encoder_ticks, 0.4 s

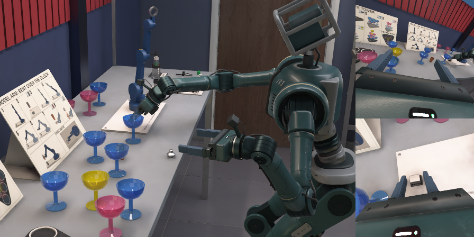R joints 77 13 -74 64 -141 69 52, 704 -71 47, 68 -1 -73, 1 -100 2, 43. L joints -5 43 70 106 -82 78 -32, 359 554 230, 96 -27 -7, -27 -96 5, 110. Torso joints 279. Base. Camera 156 1937 798, 16 -93 -34, -98 -18 2
2927,2197,1208,2782,445,2833,2642,43,1990,2535,2843,3259,1121,2938,1686,110,279,0,0,2048

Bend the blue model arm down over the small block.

2932,2216,1213,2831,447,2861,2658,43,1989,2537,2813,3278,1099,2917,1711,104,279,0,0,2048
